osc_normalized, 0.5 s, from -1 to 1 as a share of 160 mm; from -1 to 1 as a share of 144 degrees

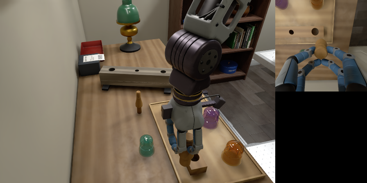R 728 182 150, 0 0 -100, 0 100 0, 24, tips 18 -19 146, 18 20 146, -18 7 142, -18 -7 142. Base. Camera 887 492 566, -14 -80 -59, -98 20 -5

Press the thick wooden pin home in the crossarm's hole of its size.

[0.000, 0.000, 0.000, 0.000, 0.000, 0.000, 0.86, 0.000, 0.000, 0.000, 0.000, 0.000, 0.000, 0.000, 0.000, 0.000, 0.000, 0.000, 0.000, -0.007, -0.596, 0.001]
